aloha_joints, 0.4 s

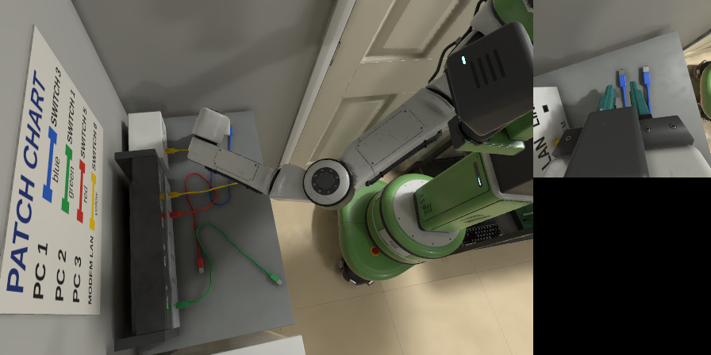R joints -44 61 99 67 -95 -57 68, 864 -89 57, 5 -50 -86, -99 -10 0, 29. Torso joints 540. Base. Camera 779 457 919, -9 -41 -91, -99 -4 12
[-0.774, 1.070, 1.730, 1.178, -1.663, -0.991, 1.182, 0.30, 0.540, 0.000, 0.000, 0.000]

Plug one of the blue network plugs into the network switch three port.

[-0.715, 1.033, 1.739, 1.082, -1.687, -0.969, 1.267, 0.30, 0.540, 0.000, 0.000, 0.000]
